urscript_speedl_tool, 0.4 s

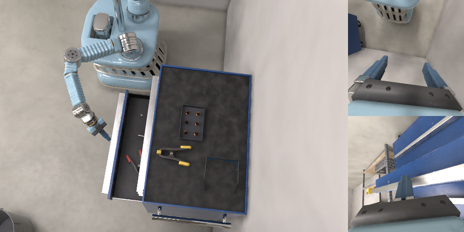R -294 1831 494, 58 62 -53, 67 0 74, 0. L 205 1561 1436, 0 100 0, 11 0 99, 94. Camera 1893, 4 94 33, 100 -4 0

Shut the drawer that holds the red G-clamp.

speedl(in_tool([-0.101, 0.118, 0.130, 0.00, 0.00, 0.00]), a=5) # right
rq_move(254) # right
speedl(in_tool([-0.001, 0.000, 0.000, 0.00, 0.00, 0.00]), a=5) # left
rq_move(0) # left
